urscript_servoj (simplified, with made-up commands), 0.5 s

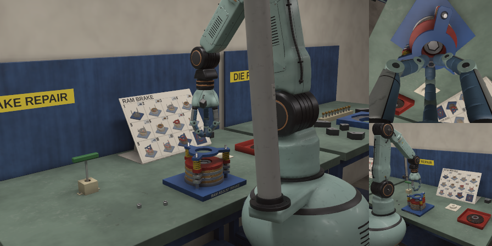R joints 9 -1 134 2 42 -15, 307 -46 192, 1 1 -100, 100 8 1, 8, tips 0 -10 146, 11 7 146, -11 6 146. Torso joints 307. Base. Camera -452 895 491, 66 -72 -21, -74 -67 -3
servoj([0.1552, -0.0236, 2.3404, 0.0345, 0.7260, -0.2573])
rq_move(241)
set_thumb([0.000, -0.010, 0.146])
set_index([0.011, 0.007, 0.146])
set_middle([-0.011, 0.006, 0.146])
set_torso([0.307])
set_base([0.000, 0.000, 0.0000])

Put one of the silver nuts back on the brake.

servoj([0.3897, 0.0013, 2.3950, 0.0530, 0.6560, -0.5062])
rq_move(255)
set_thumb([0.000, -0.001, 0.141])
set_index([-0.001, -0.001, 0.138])
set_middle([0.002, -0.002, 0.138])
